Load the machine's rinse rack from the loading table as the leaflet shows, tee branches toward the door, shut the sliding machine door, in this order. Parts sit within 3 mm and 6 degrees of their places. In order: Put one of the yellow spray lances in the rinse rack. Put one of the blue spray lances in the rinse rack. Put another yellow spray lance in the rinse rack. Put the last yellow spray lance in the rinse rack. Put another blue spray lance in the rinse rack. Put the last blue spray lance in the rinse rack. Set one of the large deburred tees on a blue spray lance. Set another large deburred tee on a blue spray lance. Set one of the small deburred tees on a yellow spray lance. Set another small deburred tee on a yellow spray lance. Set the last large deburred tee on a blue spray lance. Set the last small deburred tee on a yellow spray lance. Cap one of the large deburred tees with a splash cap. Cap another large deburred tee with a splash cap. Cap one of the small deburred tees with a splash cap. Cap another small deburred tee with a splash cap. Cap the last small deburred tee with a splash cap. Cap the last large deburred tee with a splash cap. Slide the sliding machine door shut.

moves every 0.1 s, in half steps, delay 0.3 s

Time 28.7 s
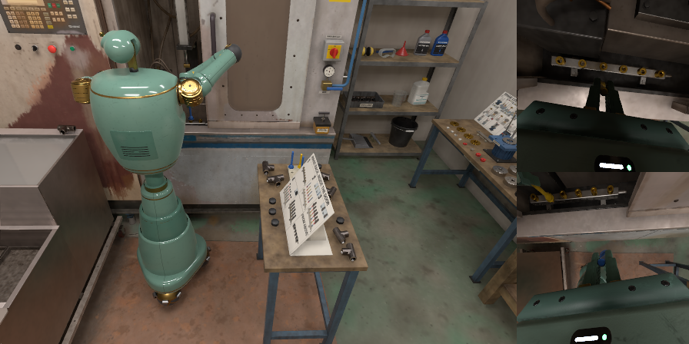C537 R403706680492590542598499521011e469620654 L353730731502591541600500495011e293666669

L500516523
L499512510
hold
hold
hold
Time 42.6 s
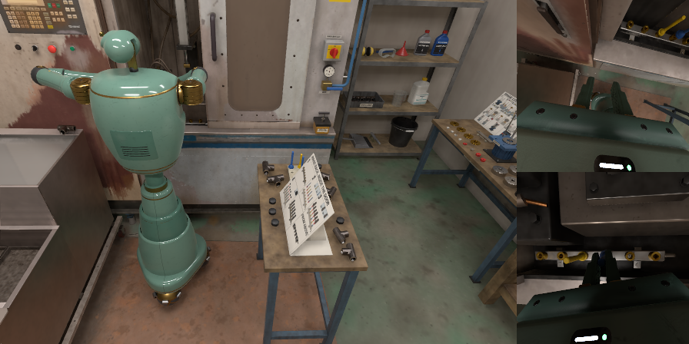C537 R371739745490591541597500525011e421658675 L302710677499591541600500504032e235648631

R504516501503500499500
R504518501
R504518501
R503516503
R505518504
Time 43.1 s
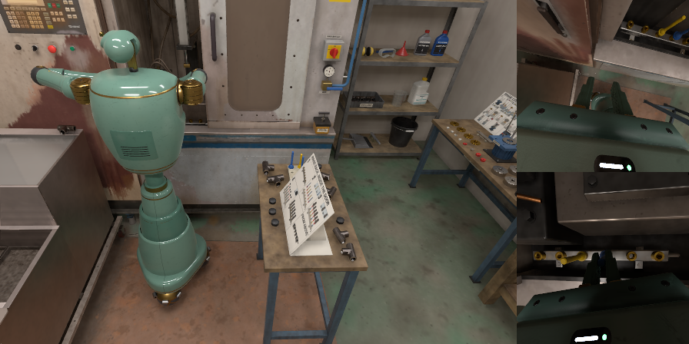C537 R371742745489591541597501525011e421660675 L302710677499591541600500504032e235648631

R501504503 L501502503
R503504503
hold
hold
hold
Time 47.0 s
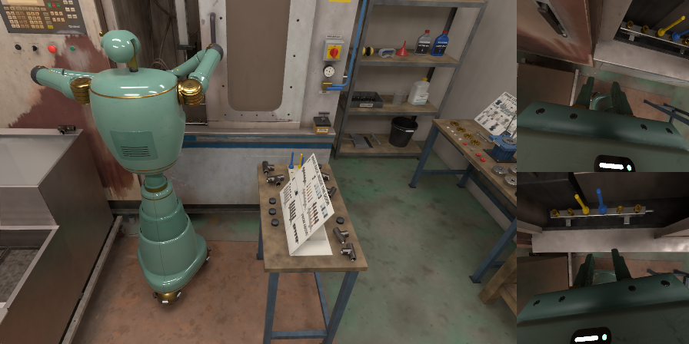C537 R379710699490590542597500524032e446624668 L302710677499591541600500504032e235648631

R539490444
R535490451498502499500
R525494464
R514498479
R506504489
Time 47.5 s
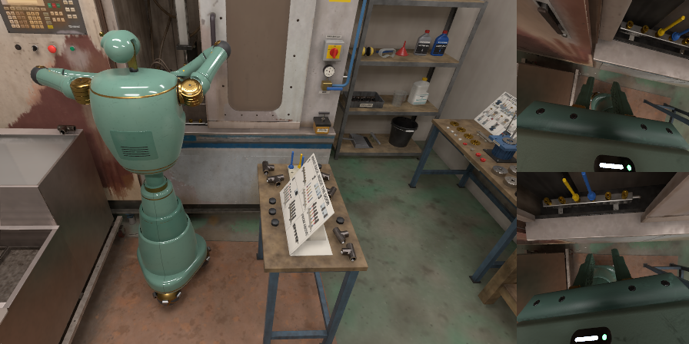C537 R390705683491590543597499522032e456619662 L302710677499591541600500504032e235648631

hold
hold
hold
B500499498
B500495492
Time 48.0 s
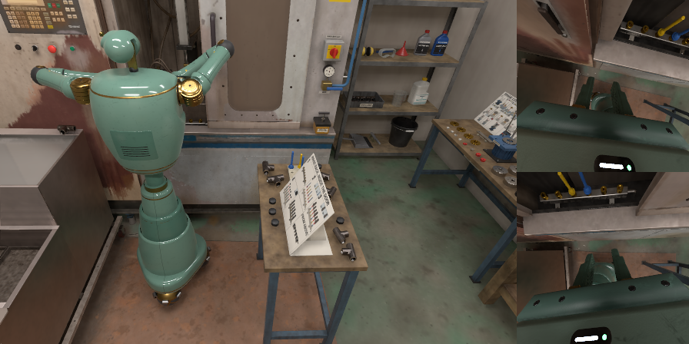C537 R393704678491590542598499522032e459617659 L302710677499591541600500504032e235648631

B500490484
B500484476
B500478467
B500473459
B500469451
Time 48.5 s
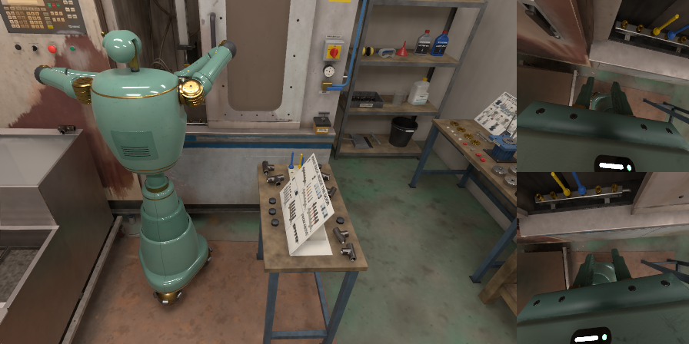C537 R397704677493590542598499520032e463617657 L305710679500591541600500501032e238648634

B499465444
R503504499 B499460438
B499456432
B498454428
B498451424
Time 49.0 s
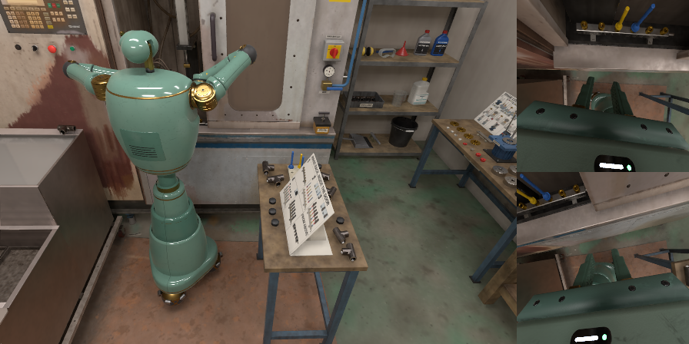C537 R431704669500590543600499501032e488617640 L341710688507591541599500483032e262648653

B498449420
B498448419
B497446417
B497446416
B498447417
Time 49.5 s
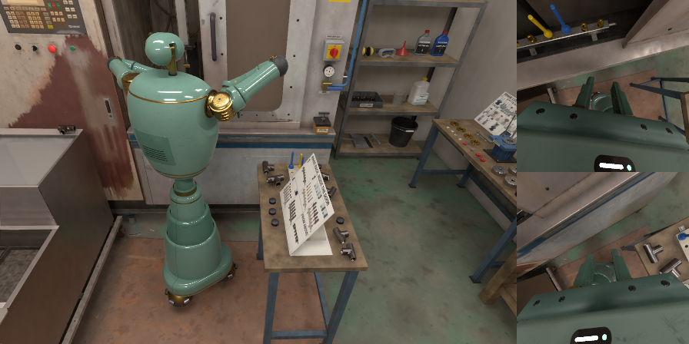C537 R472704649511590541597499476032e523617602 L390710689517591537591500459032e309648677

B498448419
B498450422
B498452425
B498454429
B498458434
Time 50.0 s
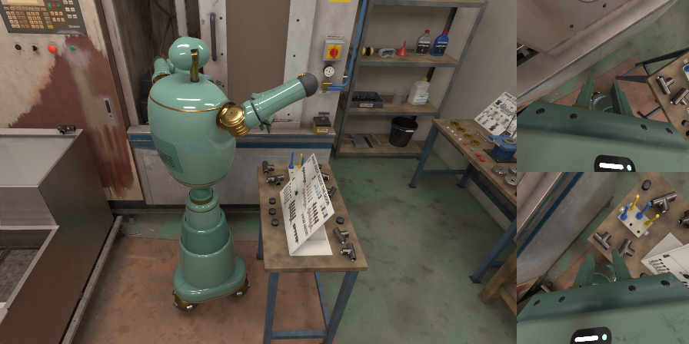C537 R518704606524590535584499445032e548617550 L453710671528591530572500431032e368648687

B499461440
B500465447
B500470454
B500475461
B500480469
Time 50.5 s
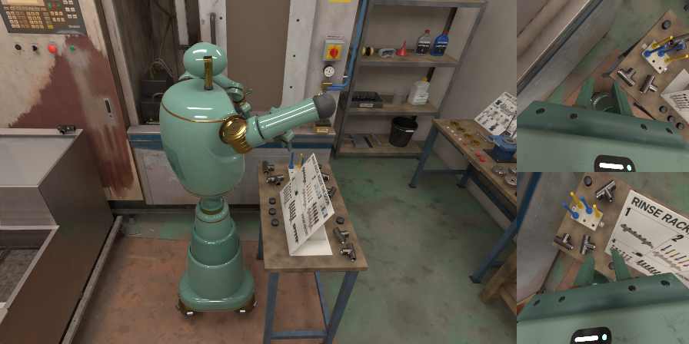C537 R540704565532590529568499426032e556617503 L494709645535591522553500415032e417648681

B500486478
B500491486
hold
hold
hold
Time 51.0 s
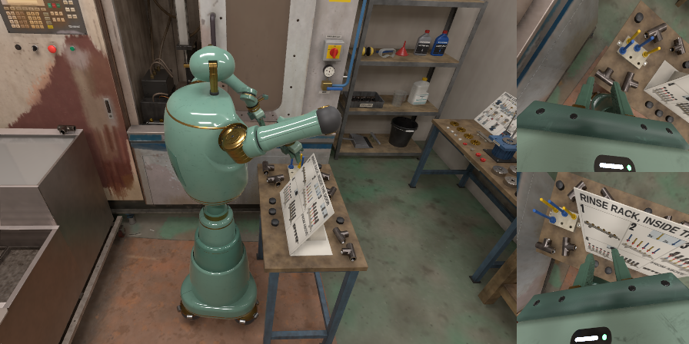C537 R548704544535590525558500419032e556617478 L511709629537591518542500409032e441648673

hold
hold
R501502498 L501502498500500500503
L507504498
L517510500500500500497
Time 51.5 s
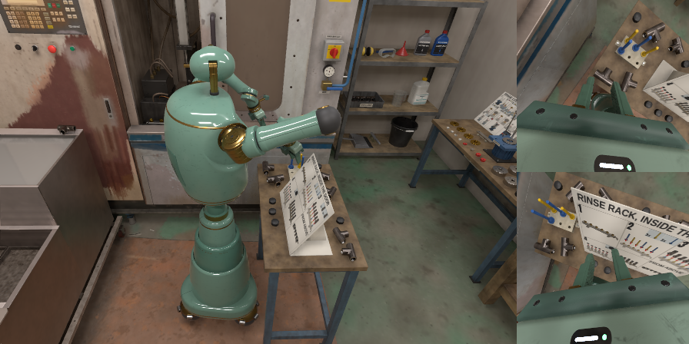C537 R548704544535590524558499418032e556617476 L511710629538591517542500409032e443648672

L534518499500502500500
L552522497
L561528494500504500500
L568532494
L572532496501504498500
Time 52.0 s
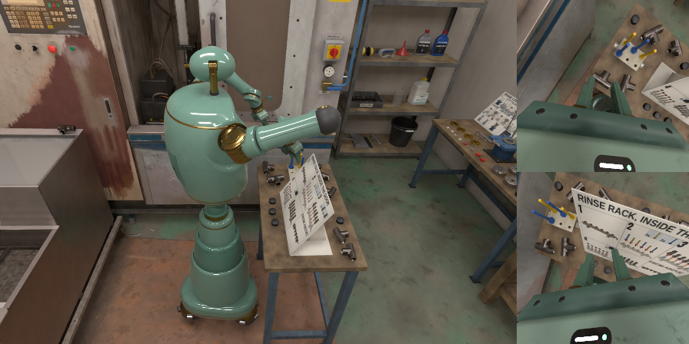C537 R548703544535590524558499418032e555617476 L515710629538591517542500409030e446648672

L575532497
L576532495501504498500
L574530495
L574532495500504500500
L574534495
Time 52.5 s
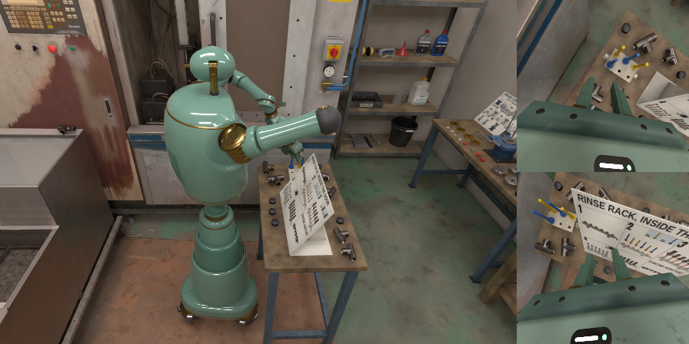C537 R548703544535590524558499418032e555617476 L536718628538591516539500408030e462652668

L572538496499502497500
L568542499499502497500
L559548502501502498500
L552554504
L544556503
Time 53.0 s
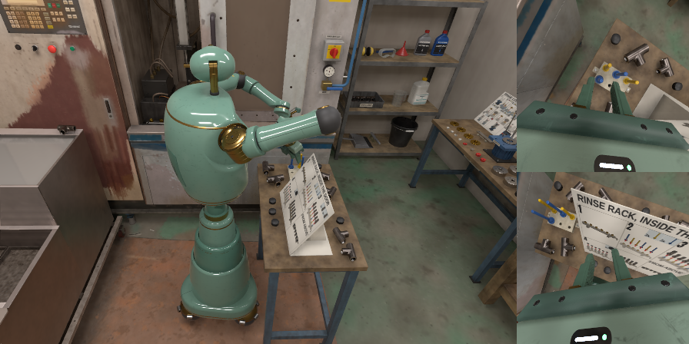C537 R548703544535590524558499418032e555617476 L556726627538591515537500407030e477657660

L536552500
L525540501
L515528501
hold
L500508500
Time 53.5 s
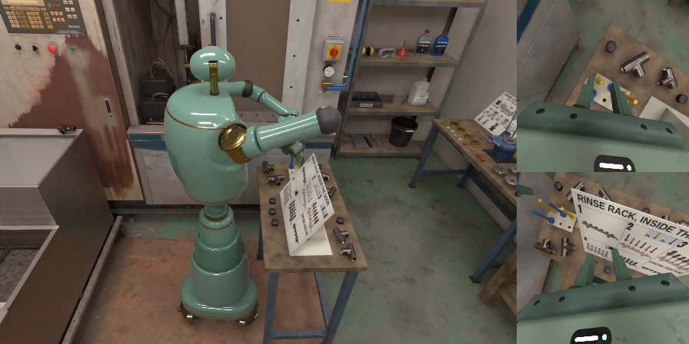C537 R548703544535590524558499418032e555617476 L568738627538591515536500407030e486665651

hold
hold
L498510499
L498516499
L498524499
L498532499
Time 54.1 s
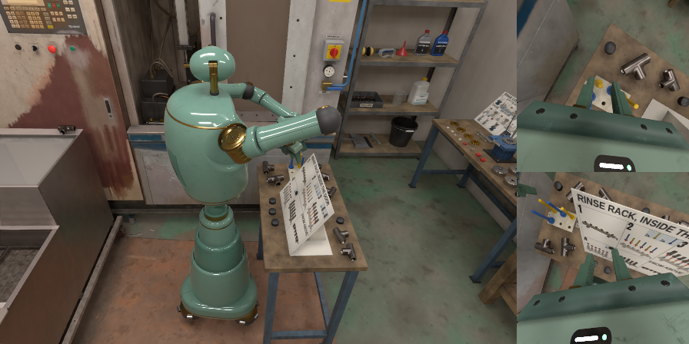C537 R548703544535590524558499418032e555617476 L570741627539591515536500407030e487667649

L498542499
L498546499
L500546500
L499546497
L499544497
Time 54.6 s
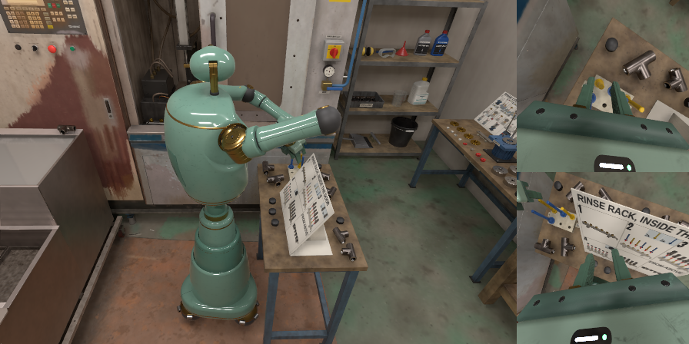C537 R548703544535590524558499418032e555617476 L569748627539591515536500407030e487671648

L498538499
L500528500
L500518500
hold
hold
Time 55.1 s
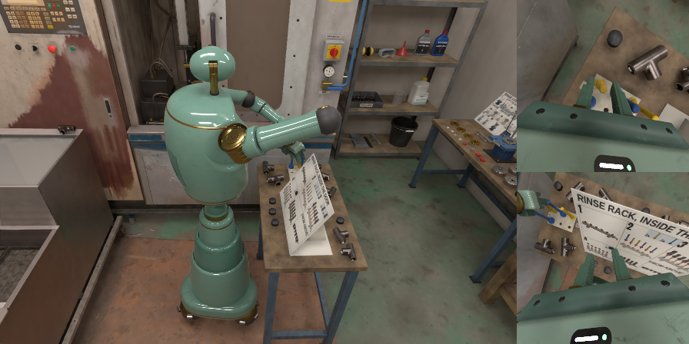C537 R548703544535590524558499418032e555617476 L569758627539591515536500407030e488677644

hold
L500506500500502500470
hold
hold
hold
hold
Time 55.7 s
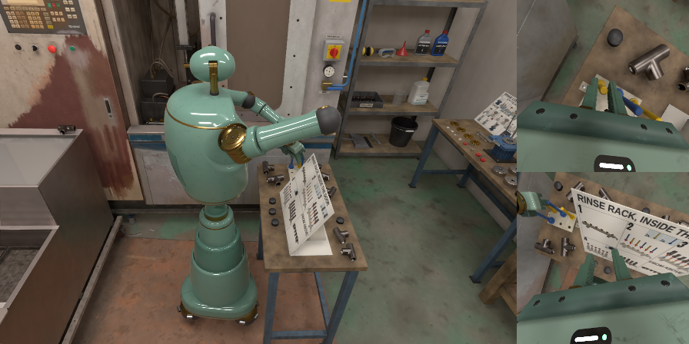C537 R548703544535590524558499418032e555617476 L570759627539591515535500406011e488678644

hold
L498496499
L498486499
L498468499
L498450499
L497436501
L500426500
L499424502
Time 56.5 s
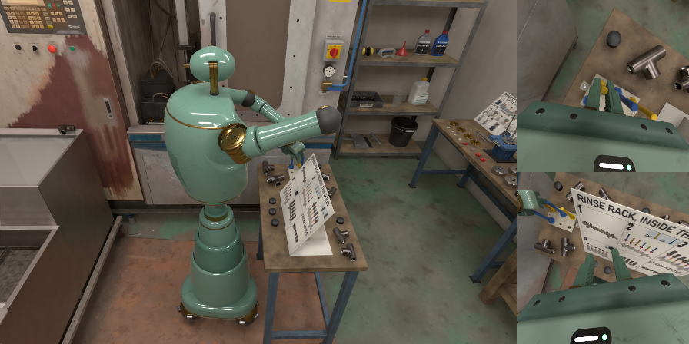C537 R548703544535590524558499418032e556617476 L569757627539591515535500406011e488675645

L500424500e494458517
L498424499
L496428501
L481438500500498500500
R499506502500500500503 L462454499
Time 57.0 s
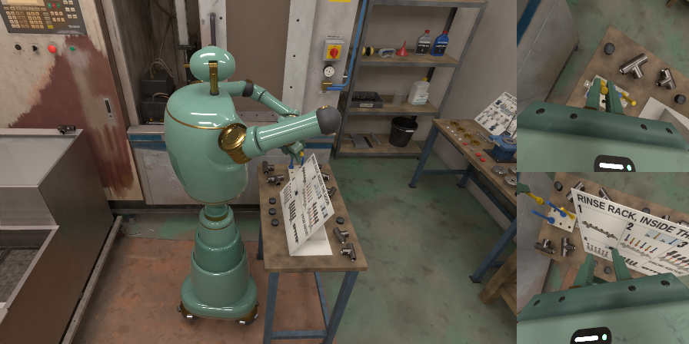C537 R548703544535590524558499418032e556617476 L569735627539591515535500406011e486663651

R499508508 L442472503500496500500
R500510519500498500495 L428484504
R504514537 L422490504499496502500
R508518554500496500500 L420490503
R510520567500496500500 L420490505499496502500
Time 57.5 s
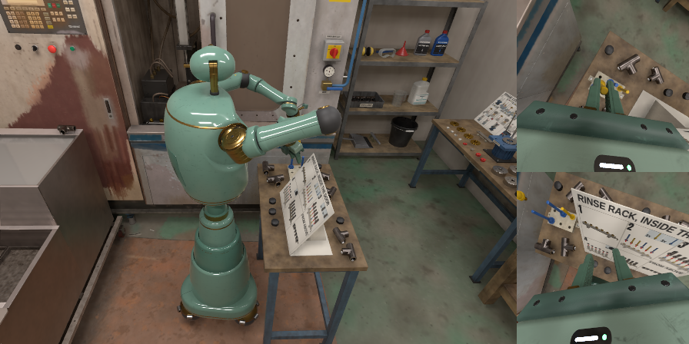C537 R548703545535590524558499418035e556617477 L562719627539591515537500407011e481653657

R511520576500494500500 L417488506
R510520580502494501500 L417488506499496502500
R508522579502494501500 L418488505
R510524580 L416490502500496500500
R512524581501494498500 L419490501500496500500
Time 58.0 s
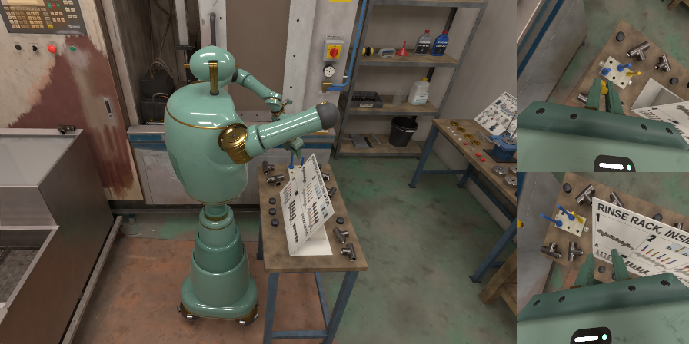C537 R550707560534591525561499420030e557620491 L541714628539591516539500408011e466649666

R510528580501494498500 L425494503
R512534574502494501500 L437496503499498502500
R523544561 L455500501
R534554548503496499500 L473502499
R541566540501496498500 L487504500502498501500
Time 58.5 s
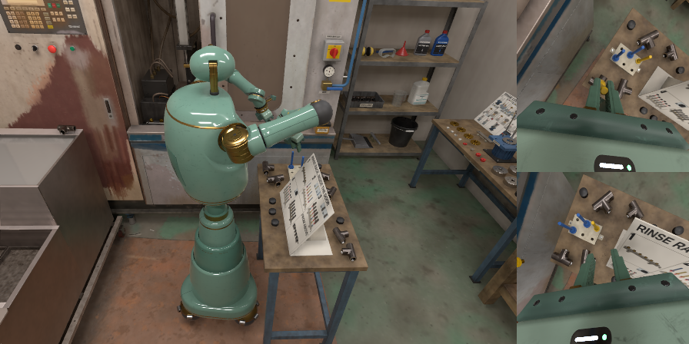C537 R553712581533591526564499423030e556626509 L519709629539591517542499409011e449647671

R543570534501496498500
R544570533503496499500
R541568534503496499500
R538562531500496500500
R533552527500496500500
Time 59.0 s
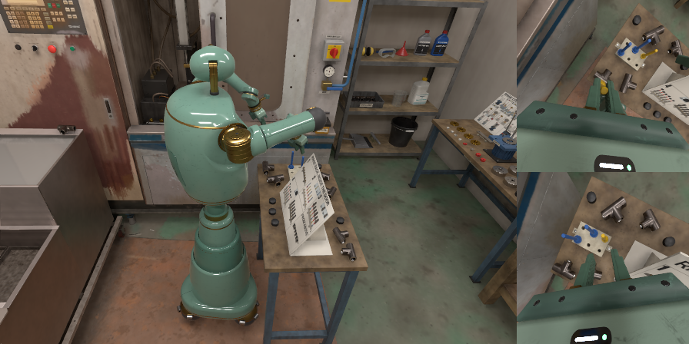C537 R560724594532591527567499425030e555640519 L512709629538591518543500410011e443647672

R523536519
R514524509
R507514505
hold
hold
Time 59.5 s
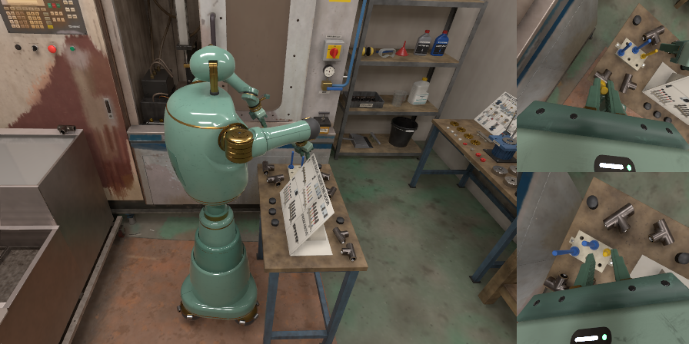C537 R570740603530591529569500428030e552654525 L513709629538591518543500410011e443647672

hold
R499508497
R499514497
R499524497501498498500
R499534497
R499542497
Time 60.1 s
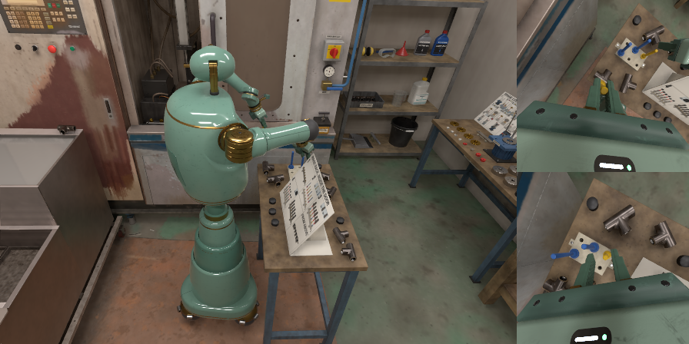C537 R571741604531591529569500428030e551655526 L513709629538591518543500410011e443647672

R500546500
R498548499
R497548497
R497544497
R499538497
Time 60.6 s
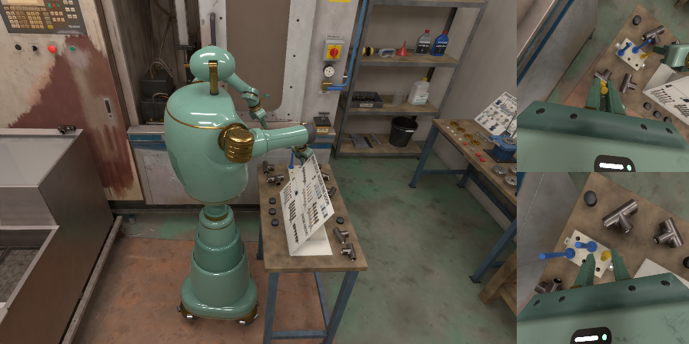C537 R571749603531590529570499428030e550661527 L513709629538591518543500410011e443647672

R501528498
R500518500
hold
R498506499
hold
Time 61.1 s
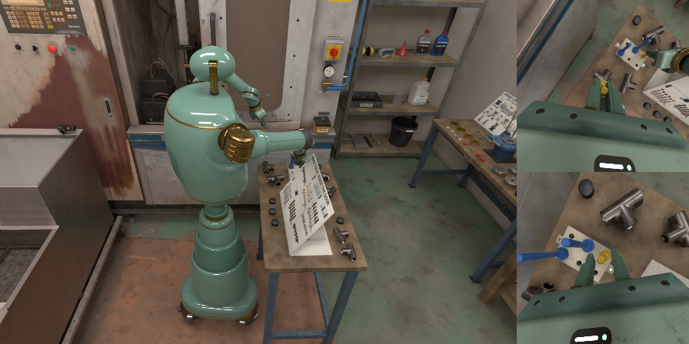C537 R571758603531590529570499428030e547668528 L513709629538591518543500410011e443647672

hold
R500504500500500500470
hold
hold
hold
hold
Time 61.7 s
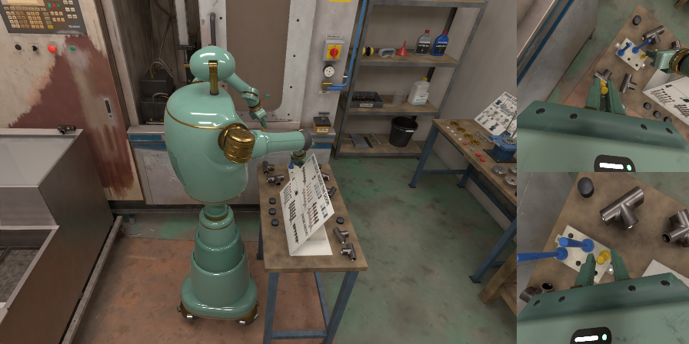C537 R571759603531590530570499428015e547669528 L513709629538591518543500410011e443647672

hold
R500498500
R498486499
R498466499
R496452499
R487442493
R475440487
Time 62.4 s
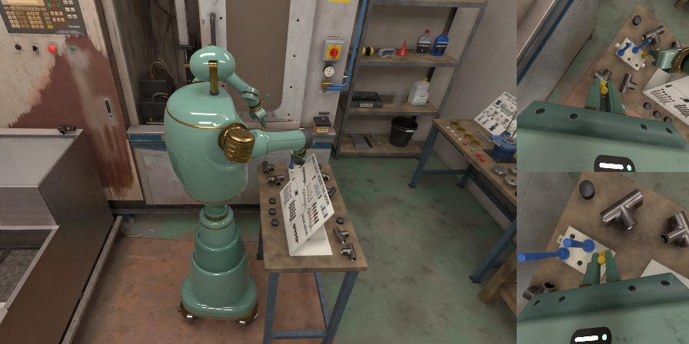C537 R571756603531590530570499428011e548667528 L513709629538591518543500410011e443647672

R461444478
R453448472
R449450471
R451452472
R451454472
